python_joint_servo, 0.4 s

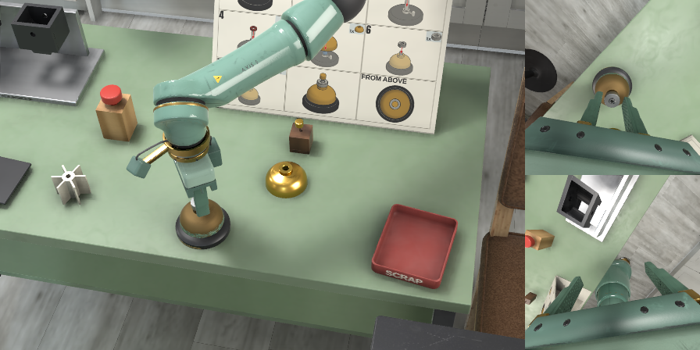R joints 108 25 -114 97 -104 84 -136, 469 -105 254, 0 0 -100, 0 -100 0, 110. L joints 54 37 -44 48 85 -98 -161, 544 437 74, 0 0 -100, -20 -98 0, 36. Torso joints 379. Base. Camera 852 1260 1114, -30 -58 -75, -85 52 -6
right.servo_j([1.889, 0.432, -1.991, 1.701, -1.815, 1.458, -2.368])
right.gripper.move(0.110)
left.servo_j([0.941, 0.649, -0.761, 0.837, 1.475, -1.708, -2.817])
left.gripper.move(0.036)
torso.move(0.379)
base.move(0.000, 0.000, 0.000)

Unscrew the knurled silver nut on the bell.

right.servo_j([1.890, 0.434, -1.991, 1.703, -1.816, 1.458, -2.367])
left.servo_j([0.934, 0.655, -0.759, 0.854, 1.476, -1.707, -2.792])
left.gripper.move(0.000)
